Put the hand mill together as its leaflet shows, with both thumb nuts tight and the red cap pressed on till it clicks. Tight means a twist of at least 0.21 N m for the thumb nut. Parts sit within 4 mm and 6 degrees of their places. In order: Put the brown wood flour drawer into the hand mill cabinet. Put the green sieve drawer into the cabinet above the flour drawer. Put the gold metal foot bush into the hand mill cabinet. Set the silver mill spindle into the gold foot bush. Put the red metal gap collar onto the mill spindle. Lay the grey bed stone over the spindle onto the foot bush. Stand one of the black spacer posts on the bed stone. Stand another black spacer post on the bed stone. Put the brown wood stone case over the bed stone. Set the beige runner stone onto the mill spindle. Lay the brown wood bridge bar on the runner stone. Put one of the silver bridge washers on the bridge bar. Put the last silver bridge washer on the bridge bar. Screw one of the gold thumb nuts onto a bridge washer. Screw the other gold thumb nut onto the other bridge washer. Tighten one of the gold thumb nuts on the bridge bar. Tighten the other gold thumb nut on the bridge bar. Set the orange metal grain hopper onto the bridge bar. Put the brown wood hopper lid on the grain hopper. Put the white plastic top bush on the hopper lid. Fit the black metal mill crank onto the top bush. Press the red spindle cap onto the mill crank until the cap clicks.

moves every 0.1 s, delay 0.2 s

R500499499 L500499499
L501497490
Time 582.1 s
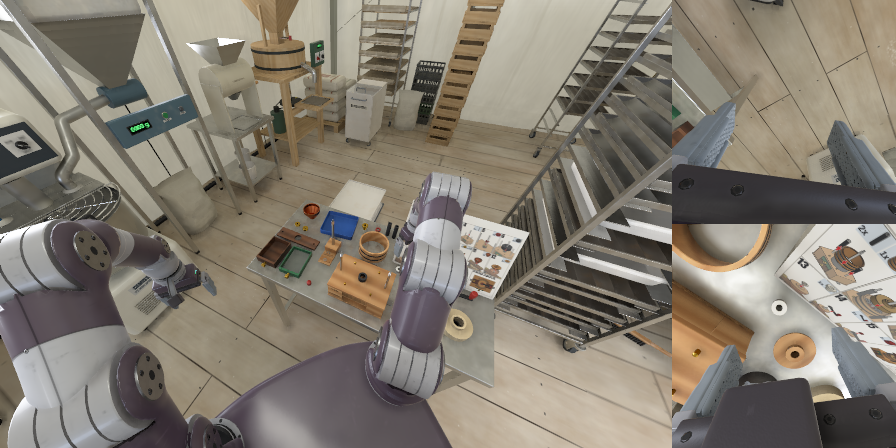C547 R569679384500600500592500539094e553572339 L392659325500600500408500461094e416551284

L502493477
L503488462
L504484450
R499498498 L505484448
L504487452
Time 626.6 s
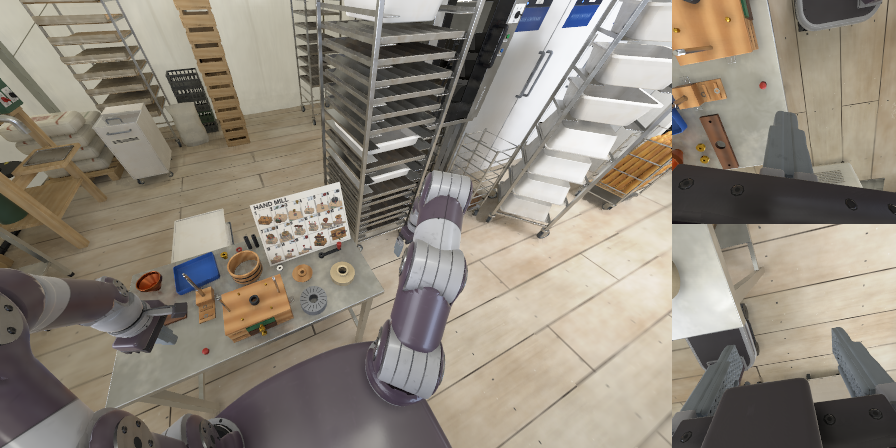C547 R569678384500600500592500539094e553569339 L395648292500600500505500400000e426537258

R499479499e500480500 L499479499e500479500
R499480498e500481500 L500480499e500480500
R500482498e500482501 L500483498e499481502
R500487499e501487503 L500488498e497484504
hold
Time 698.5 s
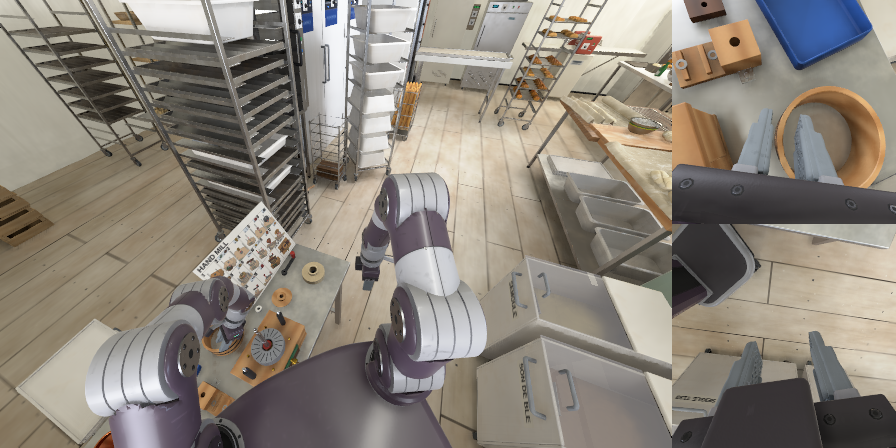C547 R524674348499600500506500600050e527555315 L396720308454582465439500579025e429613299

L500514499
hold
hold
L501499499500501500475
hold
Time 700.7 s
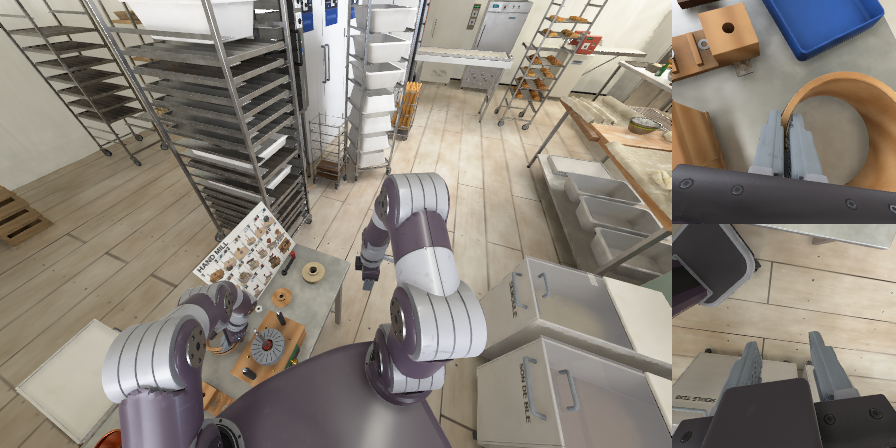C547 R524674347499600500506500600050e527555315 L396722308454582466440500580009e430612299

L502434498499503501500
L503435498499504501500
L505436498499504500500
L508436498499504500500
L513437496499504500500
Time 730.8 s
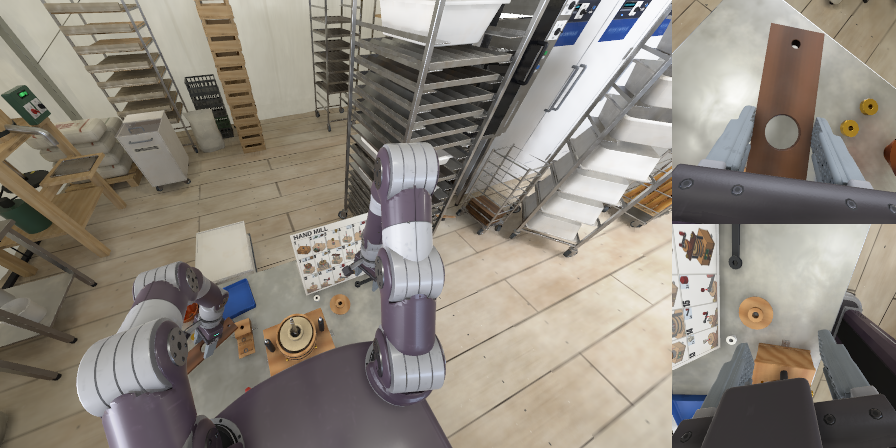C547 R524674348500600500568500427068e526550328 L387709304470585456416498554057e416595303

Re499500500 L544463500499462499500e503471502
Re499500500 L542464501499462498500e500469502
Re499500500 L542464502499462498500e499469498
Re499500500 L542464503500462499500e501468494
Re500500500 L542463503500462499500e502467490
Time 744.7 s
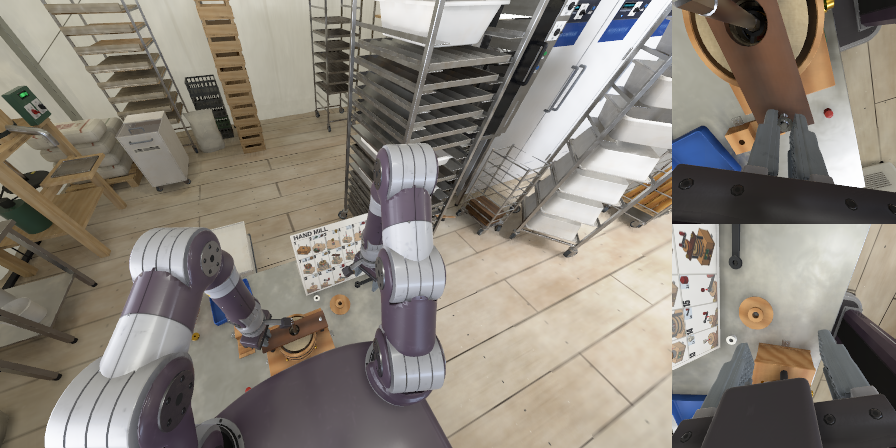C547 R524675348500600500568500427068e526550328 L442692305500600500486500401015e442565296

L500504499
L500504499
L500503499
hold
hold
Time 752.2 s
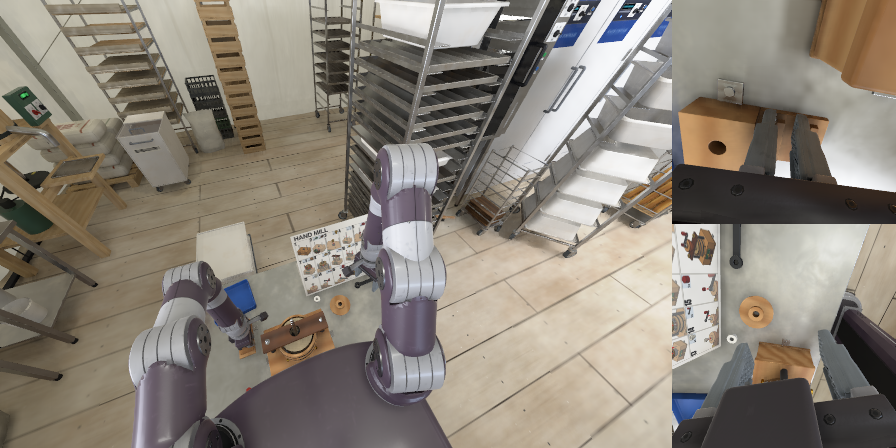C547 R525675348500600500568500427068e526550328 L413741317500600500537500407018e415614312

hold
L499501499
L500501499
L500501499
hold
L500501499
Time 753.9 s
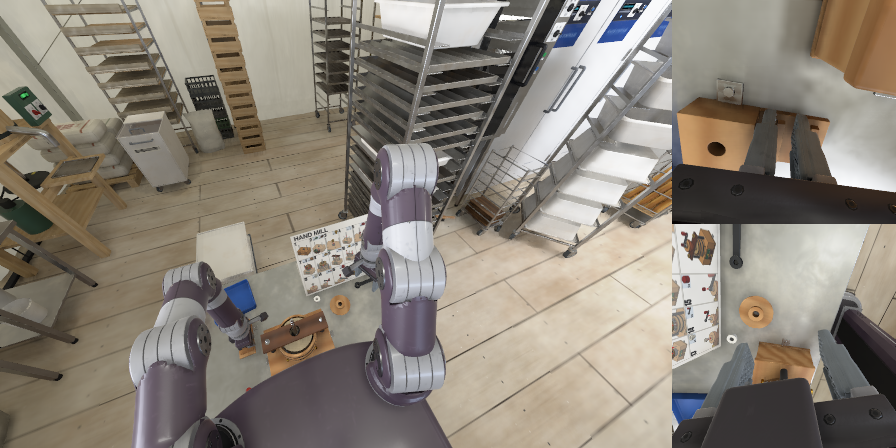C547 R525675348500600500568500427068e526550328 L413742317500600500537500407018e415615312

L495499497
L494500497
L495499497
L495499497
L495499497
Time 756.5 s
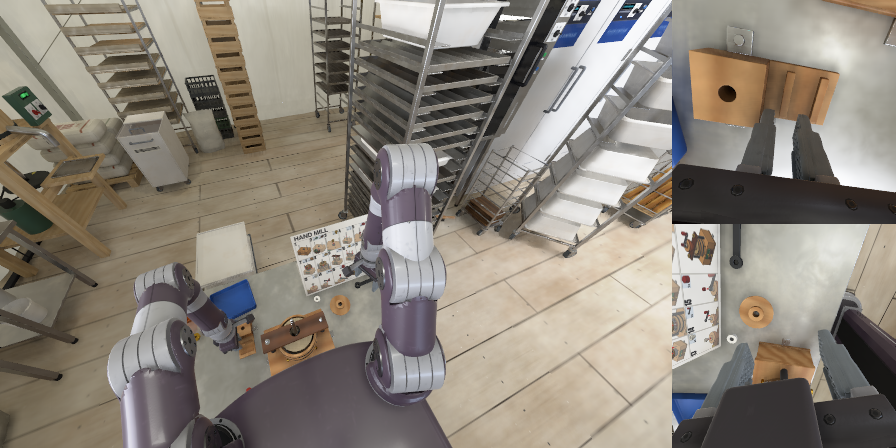C547 R525675348500600500568500427068e526550328 L403735313500600500537500407021e405608308

Re500499500 L491496503e497499495
Le500501496
L500499499
hold
hold
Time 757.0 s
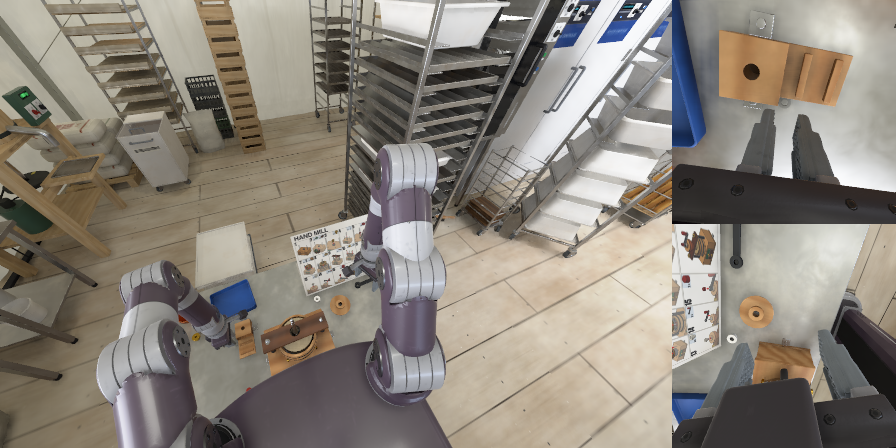C547 R525675348500600500568500427068e526550328 L398731315500600500537500407021e403605306

R499483498 L497508499
R498465498 L495515498
R498452497 L497512497
R499449496
R500456497 L500499499
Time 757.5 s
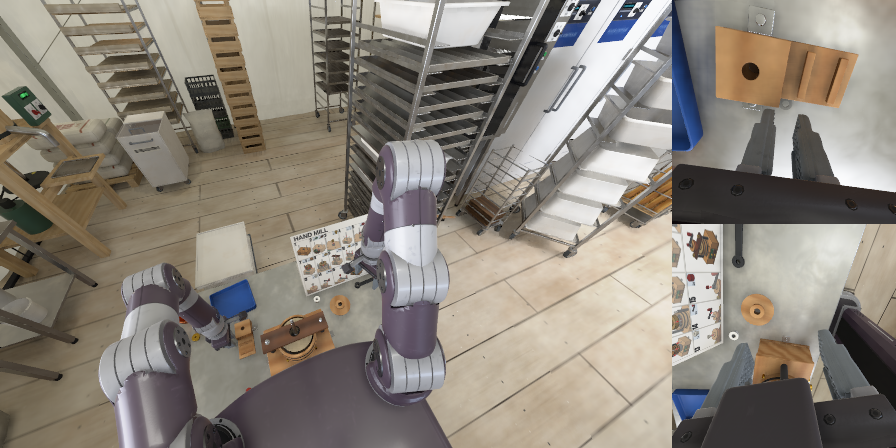C547 R524668347500600501568500427068e526545322 L396735315500600500537500407021e402608305

R500467499
R500482500
hold
hold
hold
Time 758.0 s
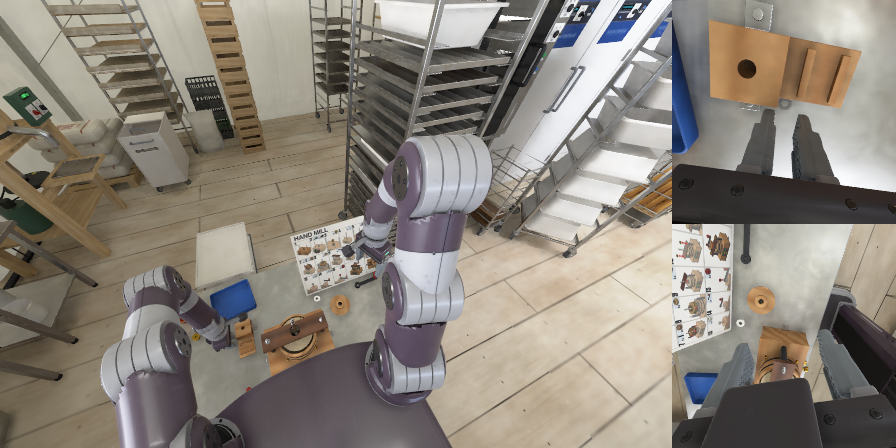C547 R524648347500600501568500427068e527536305 L396736315500600500537500407021e402609306

hold
L500502499
R500499499 L500504499
L500505499
L500505499
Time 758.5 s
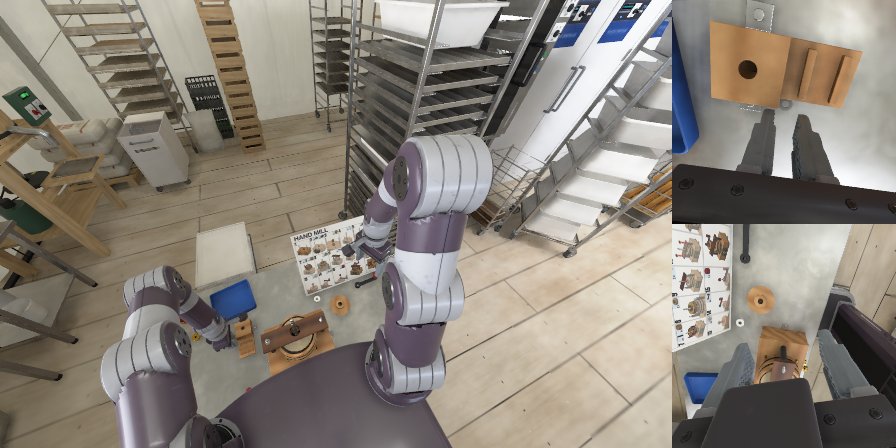C547 R524648347500600500568500427068e527536305 L396736315500600500537500407021e402610306

L500505500
L500505500
L500505499
L500505499
L500505499
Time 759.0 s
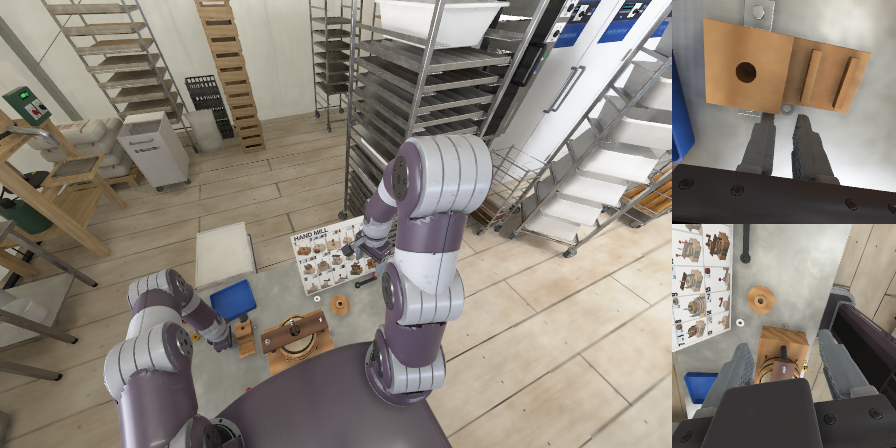C547 R524648347500600500568500427068e527536305 L396740315500600500537500407021e402614306

L501505499
L501506499
L501504499
hold
L500500499
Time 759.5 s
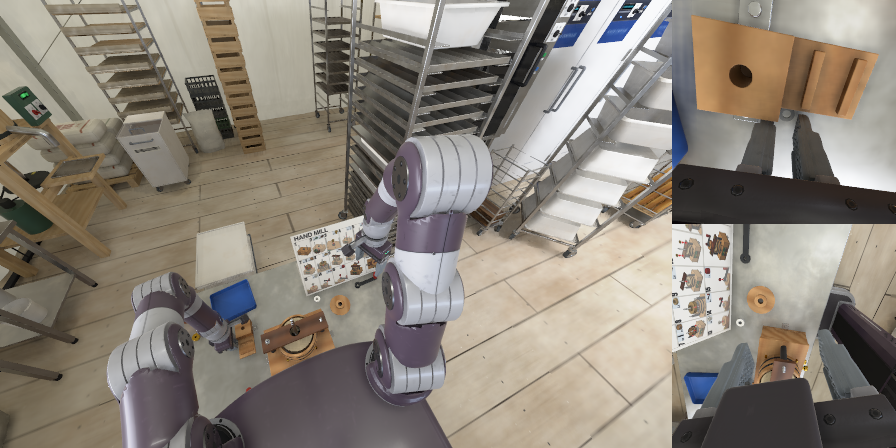C547 R524648347500600500568500427068e527536305 L396743315500600500537500407021e402617305

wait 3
L500500499
hold
L501501499
L500499499
hold
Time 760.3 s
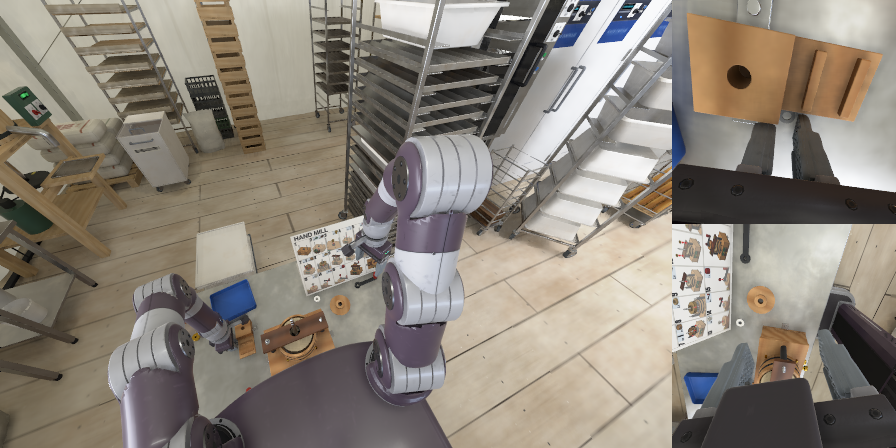C547 R524648347500600500568500427068e527536305 L396744315500600500537500407021e402617305

hold
hold
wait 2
L501499499
L502500499500500500479
hold
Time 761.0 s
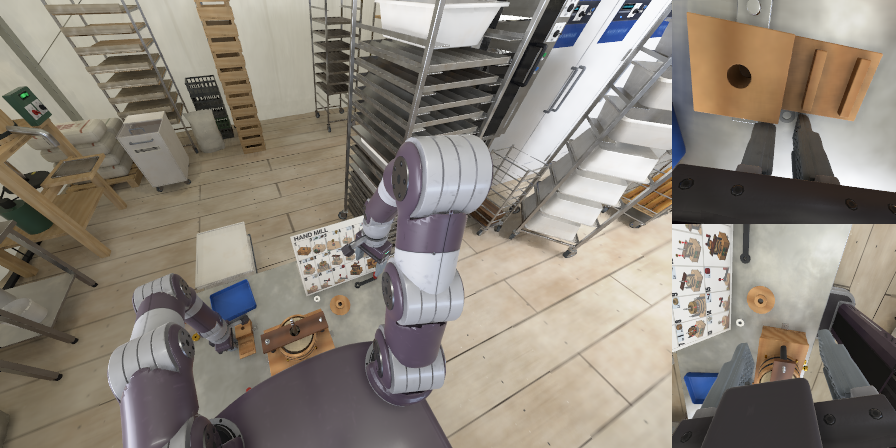C547 R524648347500600500568500427068e527536305 L396744315500600500537500407021e402617305

hold
hold
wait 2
L498498499
L497494499
L499482499
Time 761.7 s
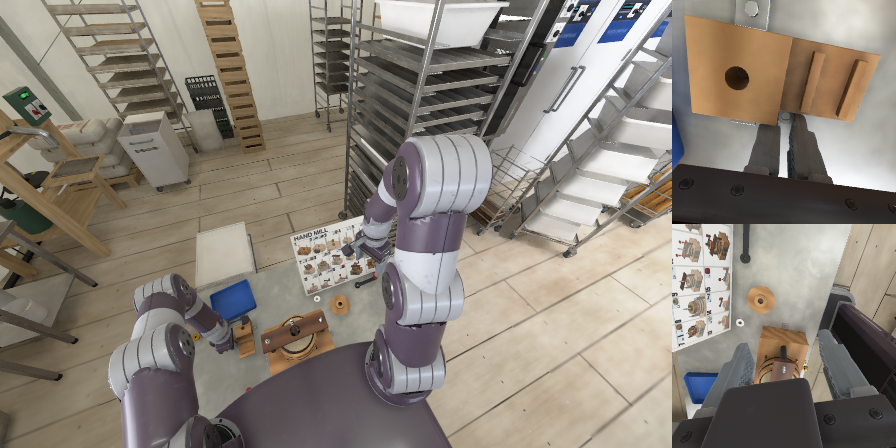C547 R524648347500600500568500427068e527536305 L396743315500600500537500407014e402617305

L502469500
L509460506
L517456513
L527458521
L535462529
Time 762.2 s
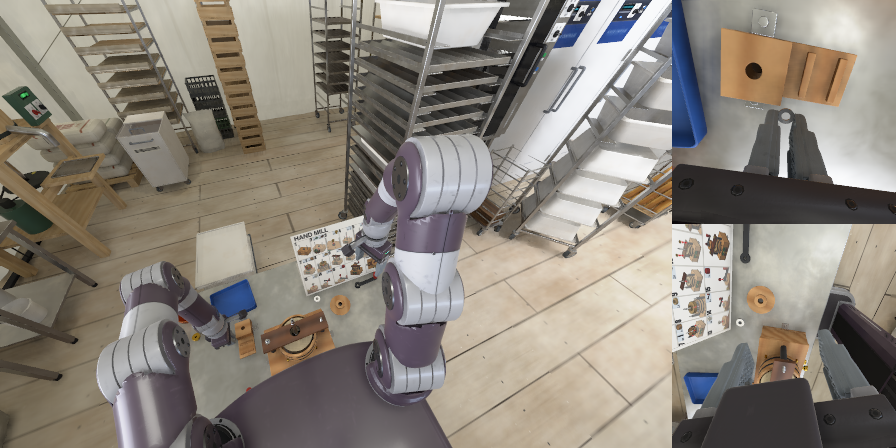C547 R524648347500600500568500427068e528536305 L399727317500600501537501407014e405601307

L540464532
L541465533
L542467529
L544468524
L548467516
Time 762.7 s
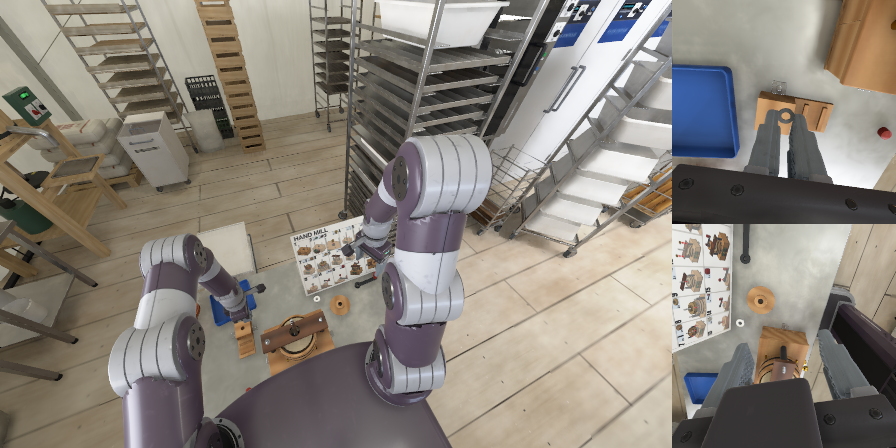C547 R524648347500600500568500427068e527536304 L419709333499600500537500407014e425585311

L551466507
L553467496
L554469489
L553471482
L553472479
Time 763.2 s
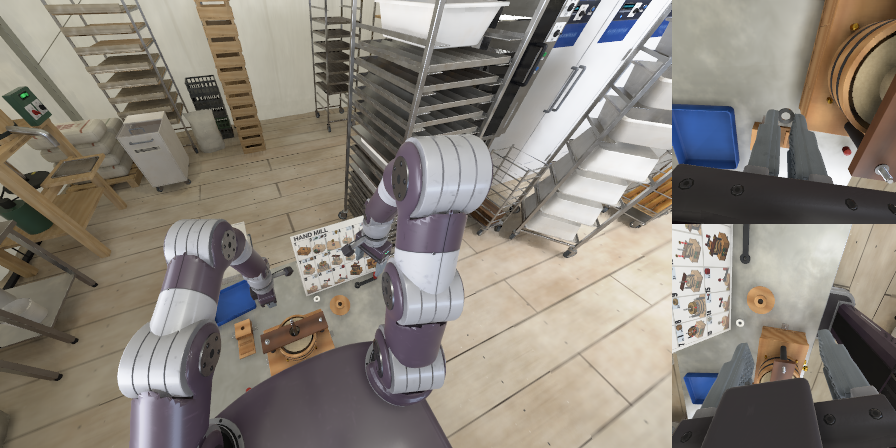C547 R524648347500600500568500427068e527536305 L445692336499600501537501407014e445571307

L553472477
L553474477
L550481478
L544491481
L532504486
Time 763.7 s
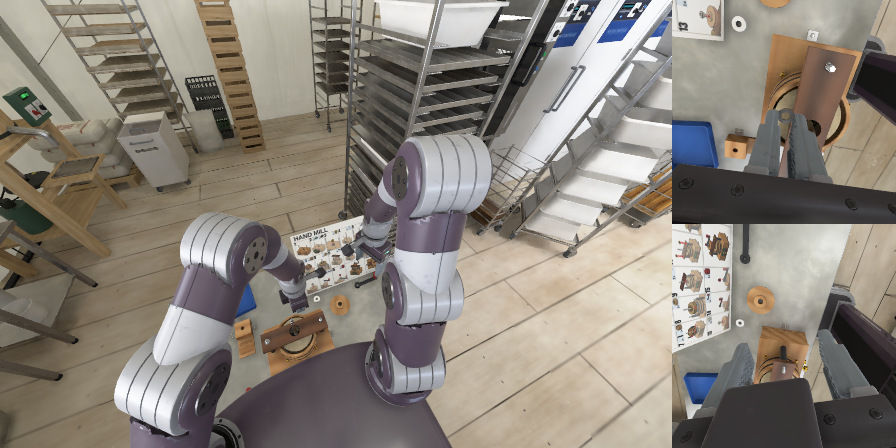C547 R523648347500600500568500427068e527536305 L473679325499600501537501407014e463559296

L520515491
L509522494
L502523497
L499514499
L499505498
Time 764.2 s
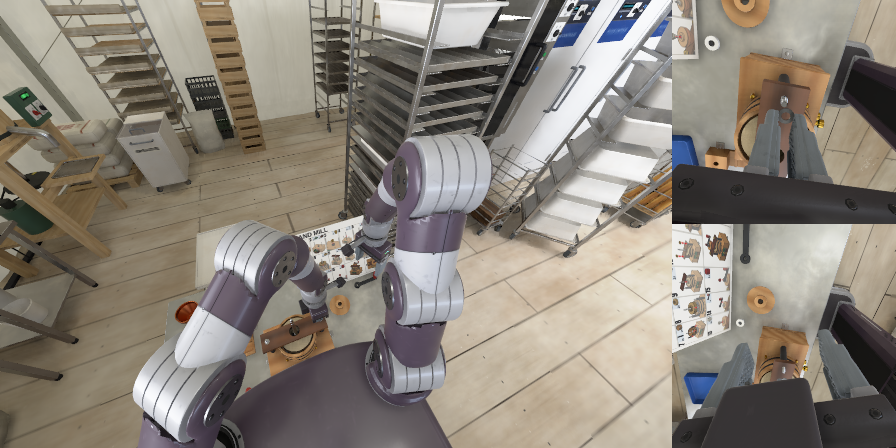C547 R523648347500600500568500427068e527536305 L482686321500600500537500407014e470563296

hold
hold
hold
hold
hold
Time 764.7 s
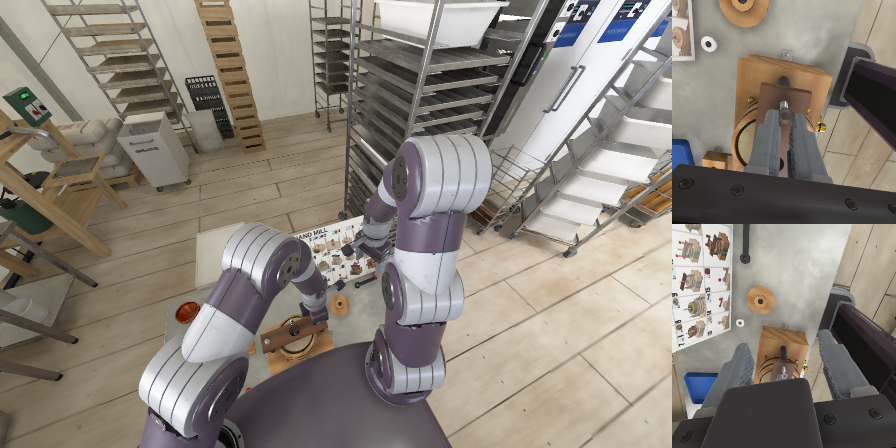C547 R523648347500600500568500427068e527536305 L483688321500600500537500407014e471566297

L499501499
L498504499
L498504500
L499503500
L499503499
L499503498
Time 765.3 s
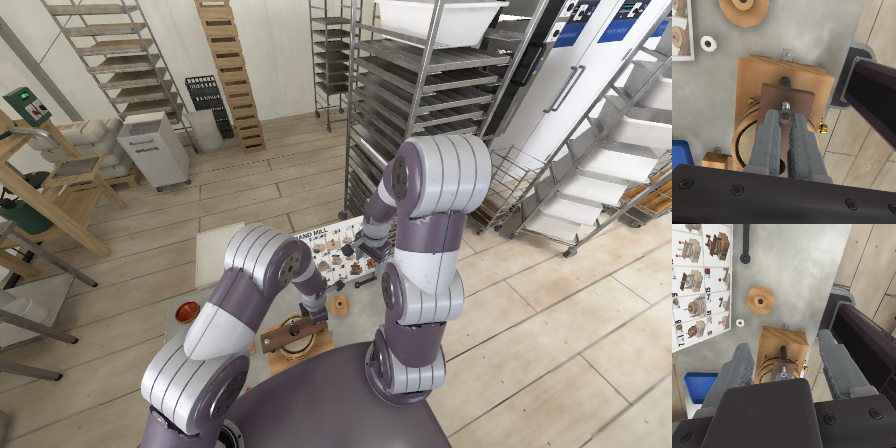C547 R523648347500600500568500427068e527536305 L482690321500600500537500407014e471567298

hold
L500500499
hold
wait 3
L500500498
L499501498
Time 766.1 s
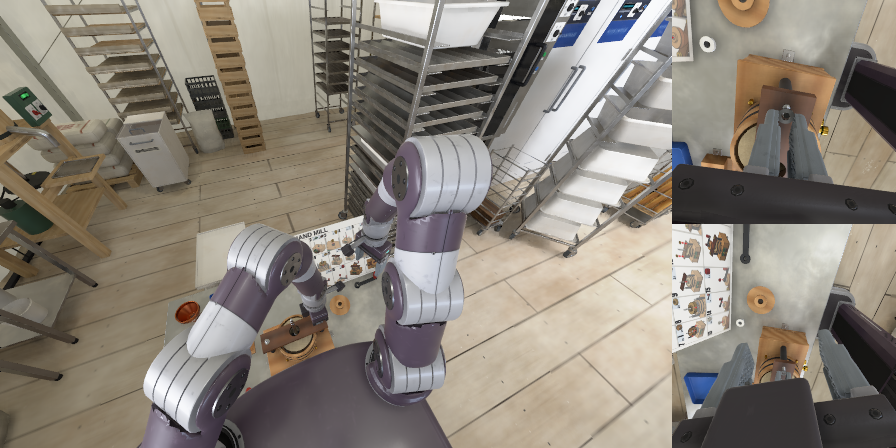C547 R523649347500600500568500427068e527536305 L482691321500600500537500407014e471569299

L499503498
hold
hold
hold
hold
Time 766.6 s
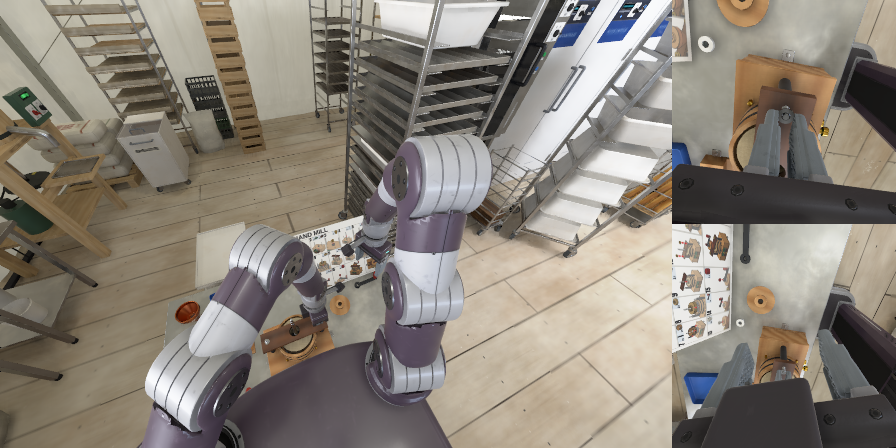C547 R523648347500600500568500427068e527536305 L482692321500600500537500407014e472569299

L499500498
L499502499
L499504499
L499504499
L500504498
L500504498
L499504499
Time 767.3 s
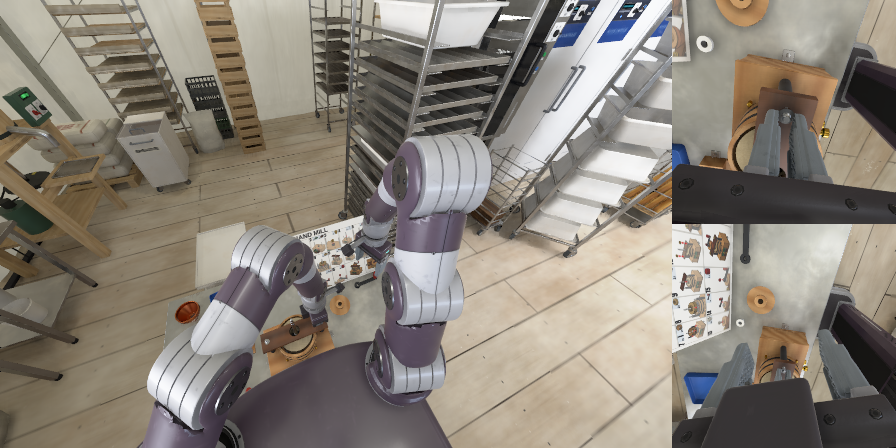C547 R523648347500600500568500427068e527536305 L482694321500600500537500407014e472571300

hold
hold
hold
L500499498500500500514
L500499498500500500507
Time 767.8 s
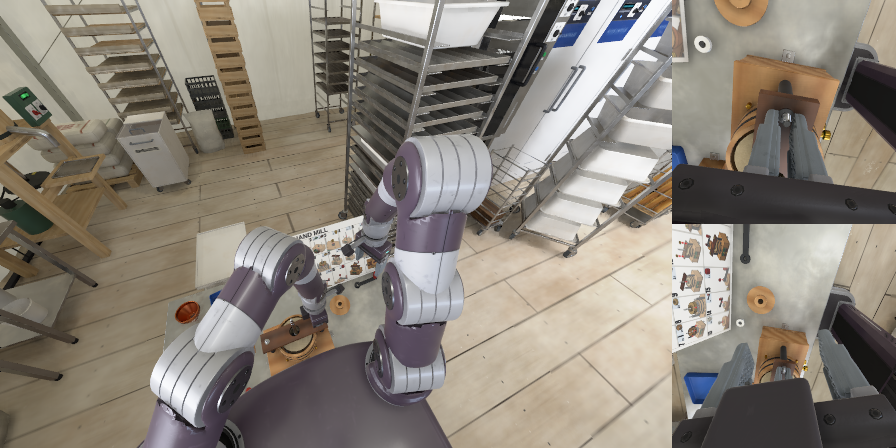C547 R523648347500600500568500427068e527536305 L482695321500600500537500407014e472572301

hold
hold
L500492499
L500476499
L500459499500501500500
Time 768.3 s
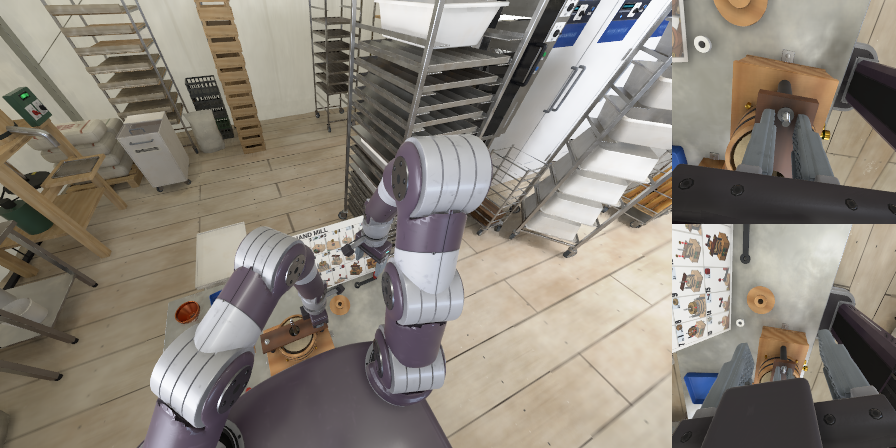C547 R523648347500600500568500427068e527536305 L482695321500600500537500407021e472572301

L500444498500503500500
L498439497500504500500
L493445496500504500500
L486457495499504500500
L478470492499503501500
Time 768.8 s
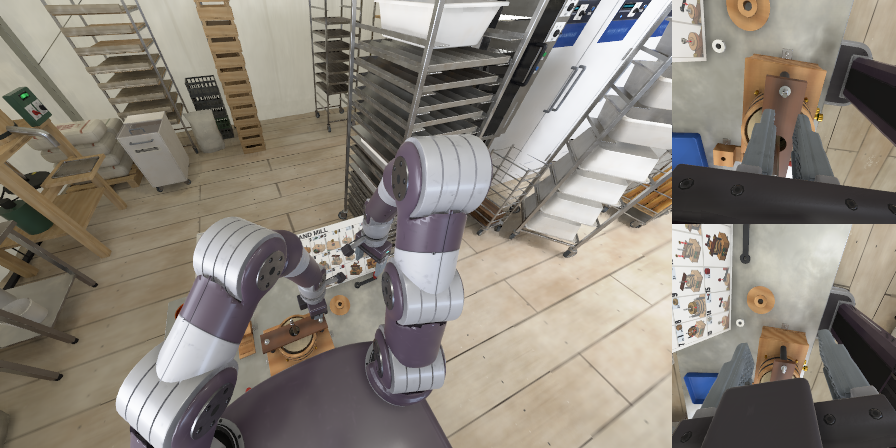C547 R523648347500600500568500427068e527536305 L482670321501600501533501406021e465552287

L467483489499504501500
L457495485499505500500
L448504482500505500500
L441510480500506501500
L437513479500507501500
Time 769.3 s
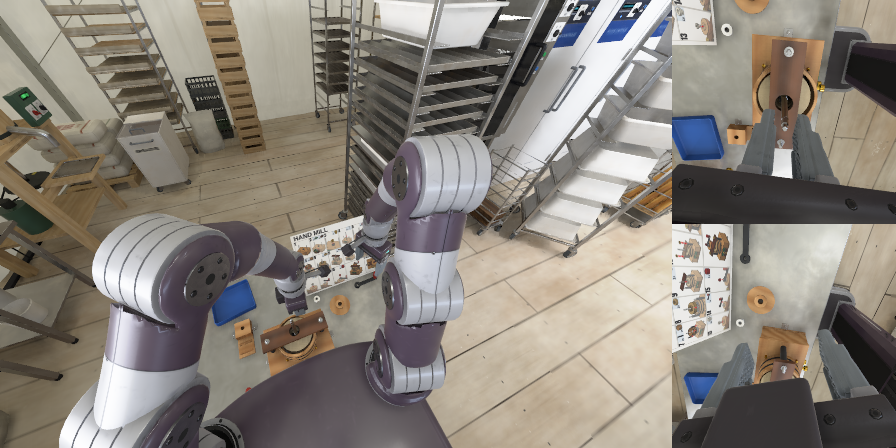C547 R523649347500600500568500427068e527536305 L466660316501600500526500403021e453544280

L438514479500506501500e467502506
L437514478500506502500e464504507
L437514478499507502500e461506505
L438513478499506501500e458509502
L438512478500505501500e457509498
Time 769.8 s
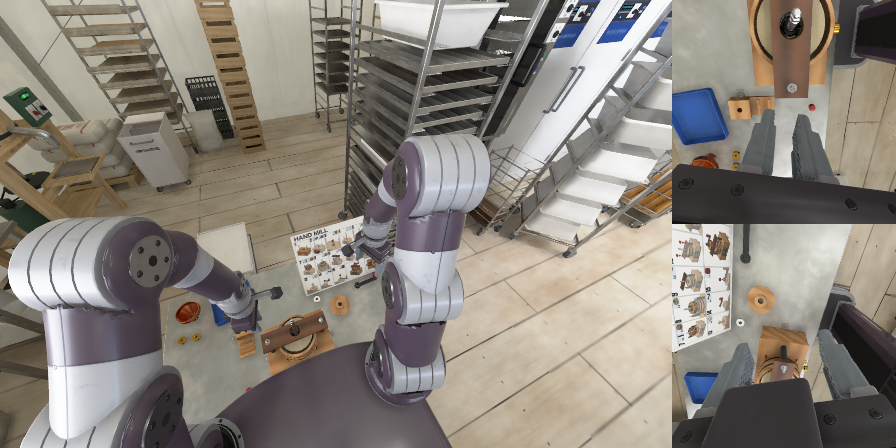C547 R523649347500600500568500427068e527536306 L434668306501600501515500401021e434546282

L439512479500505502500e457510495
L444513479500504502500e460512494
L453512482500503502500e465511494
L464509486e474509495
L477505491e484506496
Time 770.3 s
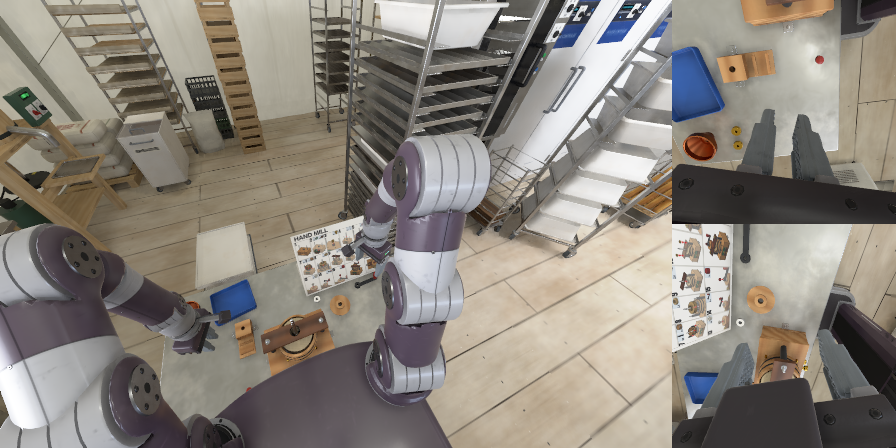C547 R524649347500600500568500427068e527536305 L404675296501600501506501400021e413551279

L490502495e494502498
Le499500500
hold
hold
hold
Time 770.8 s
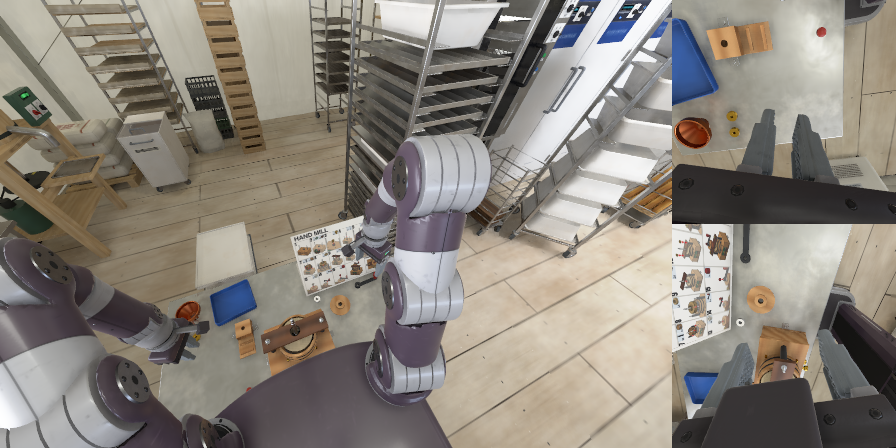C547 R524649347500600500568500427068e527536305 L395677293500600500505500400021e408552278

hold
R500504499e500506498 L500504499e499504501
R501512499e500514498 L501512499e499512501
R501519499e500520499 L501519499e500520500
R501521499e500521501 L500521499e500522500
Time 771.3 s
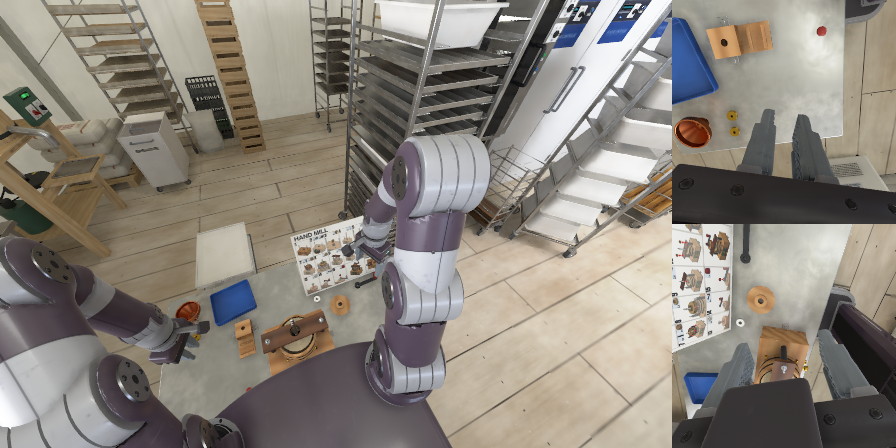C547 R523649347500600500568500427068e527537305 L395677293500600500505500400021e408553279

R500520499e500520500 L500520499e500521500
R500514499e500516498 L501514499e501515499
hold
R501500498
hold
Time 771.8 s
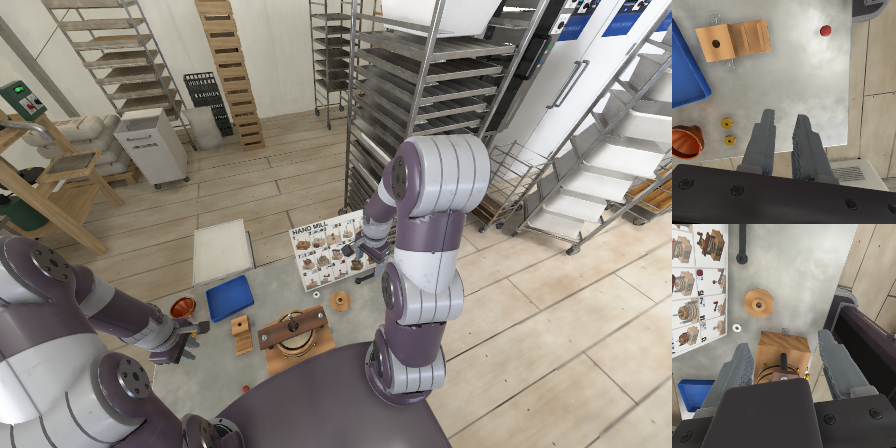C547 R524648347500600500568500427068e527536305 L396676293500600500505500400021e409552278

L500500499
hold
L496503501500499500523
L483513506500496500500
L469524513500492500500
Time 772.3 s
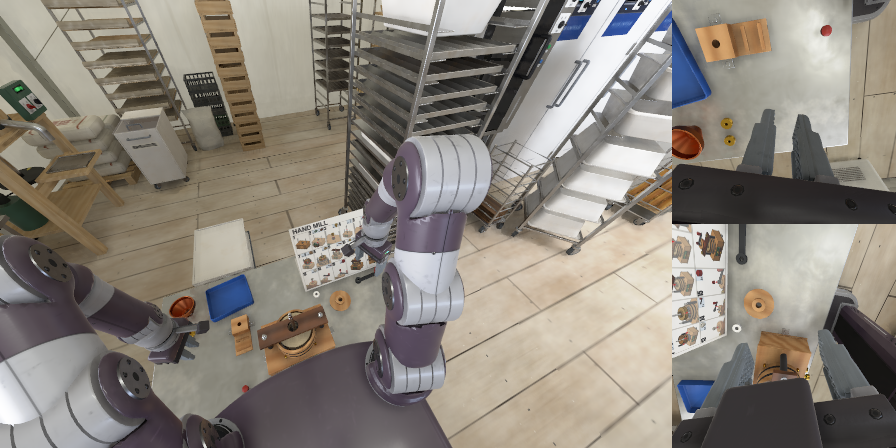C547 R524648347500600500568500427068e527536305 L395677293500600500505500400021e408553279

L458533519500488500500
L451537523500484500500
L448539525500481501500
L447539525501480501500
L448539526501480501500
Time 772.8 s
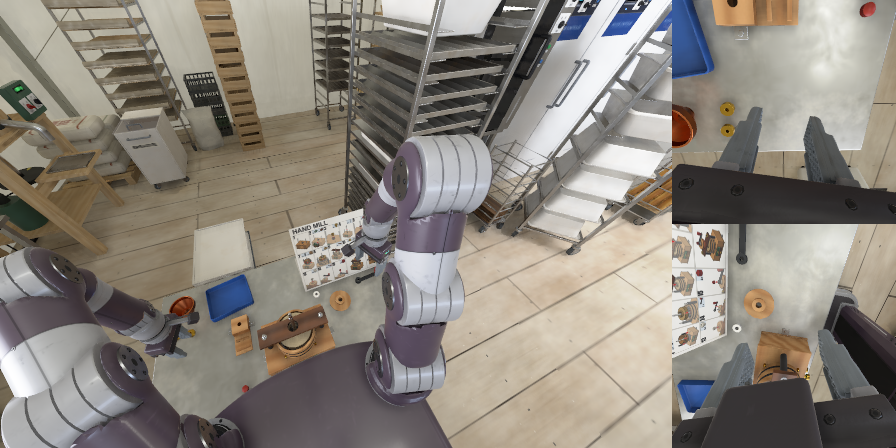C547 R524648347500600500568500427068e528536305 L376692302501600499526499403044e392573286

L450540526501481502500
L452541523500484502500
L460538519501488502500
L473533512501492502500
L486523506501496502500
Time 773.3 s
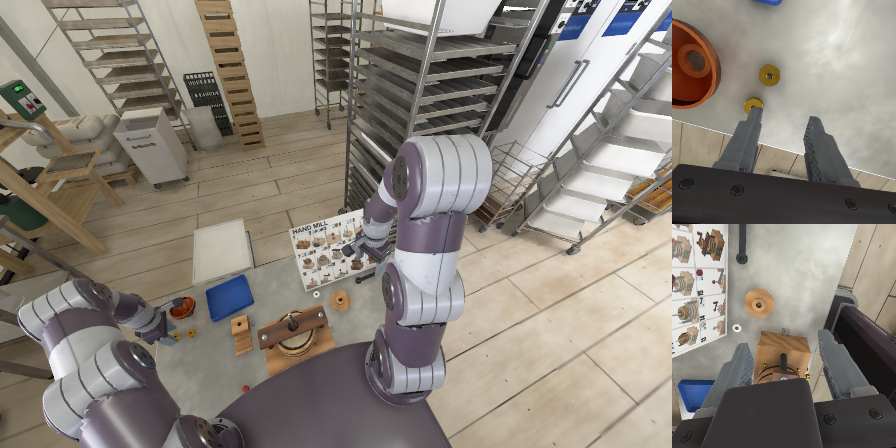C547 R524648347500600500568500427068e528536305 L349714315502600498556498417044e381605289

L495511502501498501500
hold
hold
hold
L500499500
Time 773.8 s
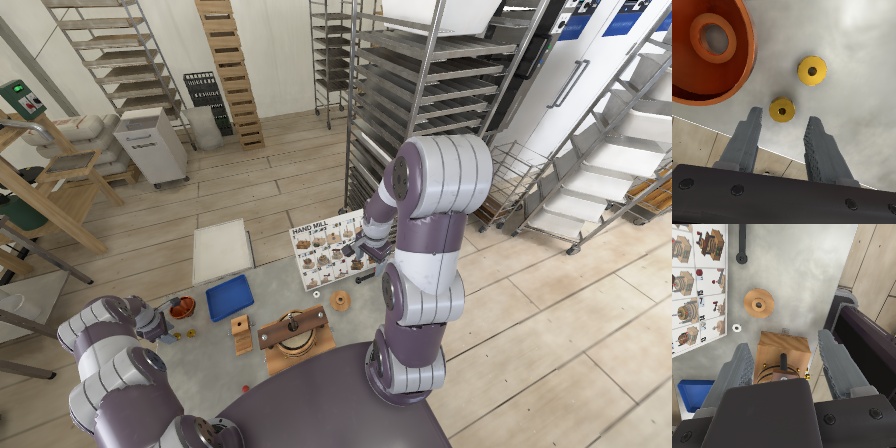C547 R524648347500600500568500427068e528536305 L344723318501600499560499420044e380614289

hold
L500502500
L501511500
L500519501
L500520500501500501500
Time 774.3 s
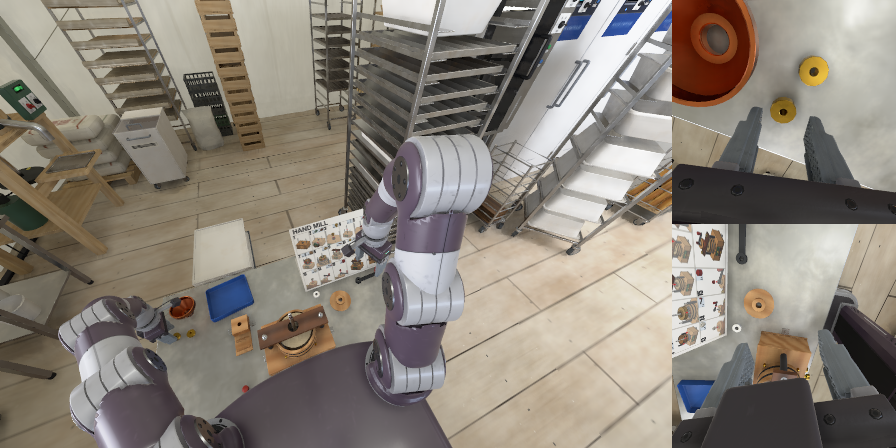C547 R524648347500600500568500427068e528536305 L343725318501600499560499420044e381617289

L500516499
hold
L501501499
hold
L501499500500500500460
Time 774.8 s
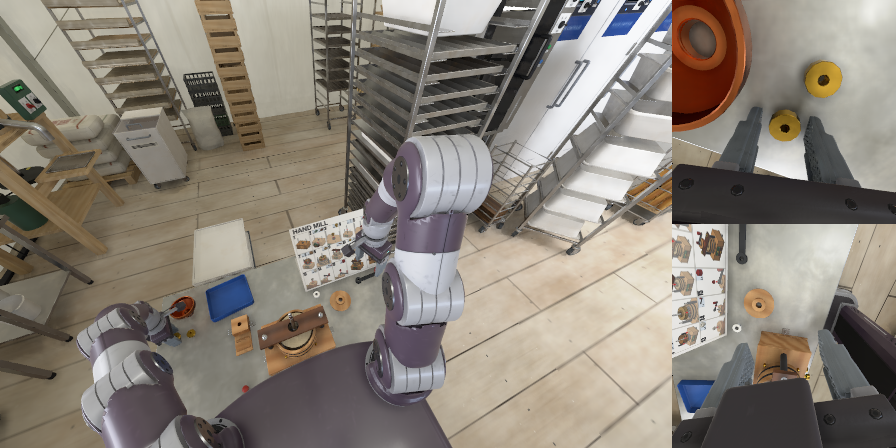C547 R524648347500600500568500427068e528536305 L343732318500600500560500420044e381624288

L501499500500500500460
L501499499500500500461
hold
hold
hold
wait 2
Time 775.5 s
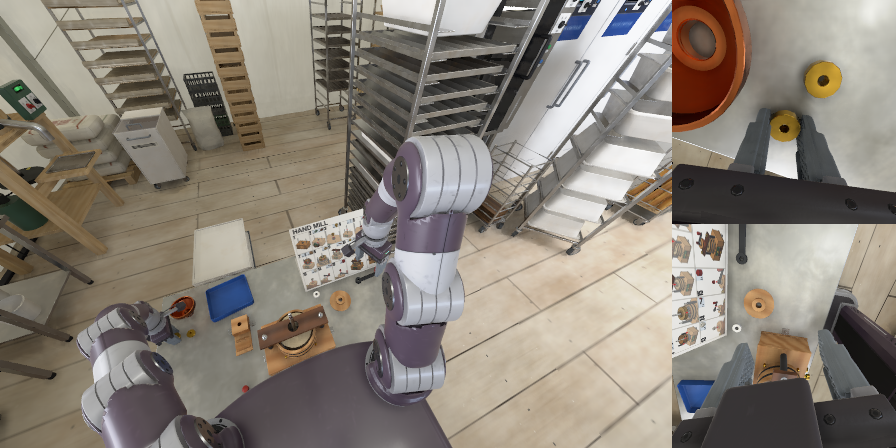C547 R524648347500600500568500427068e528536305 L343732318500600500560500420029e381624288

hold
hold
L501498500
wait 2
R517502493
R532503488
R535503487
R529502490500500500500 L502498500
R517501494
hold
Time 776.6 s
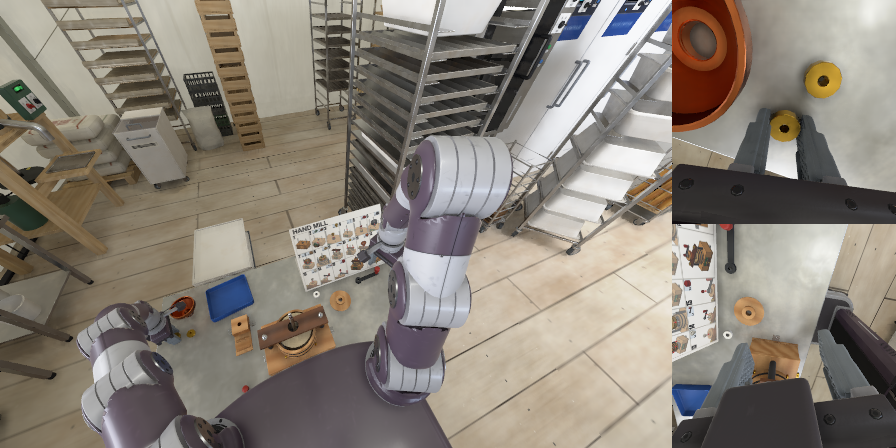C547 R536650343499600500568501427068e533535303 L343731318500600500560500420029e381624288

hold
L500499499
L501497499
L504487500
L509477503
